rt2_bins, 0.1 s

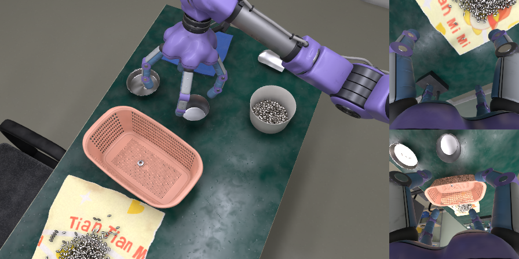R 646 -432 237, 14 28 -95, -24 94 24, 138, tips 0 -81 179, 77 0 179, 0 77 179, -77 0 179. L 736 258 142, 0 0 -100, 0 -100 0, 195, tips 0 110 179, 110 0 179, 0 -110 179, -110 0 179. Camera 470 83 1044, 13 -45 -89, -97 -25 -1

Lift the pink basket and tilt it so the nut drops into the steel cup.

0 135 135 124 131 126 137 73 128 128 128 128 128 128 128 128 128 128 128 128 128 128 128 128 128 128 0 128 128 128 128 128 128 128 128 128 128 128 128
